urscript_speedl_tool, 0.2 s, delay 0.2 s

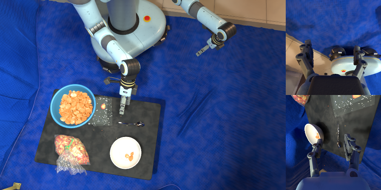R -93 1021 252, -18 82 -55, 14 57 81, 60. L 353 1090 609, -12 98 17, -80 0 -59, 104. Camera 1147, 0 96 30, 100 0 0

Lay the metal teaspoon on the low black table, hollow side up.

halt
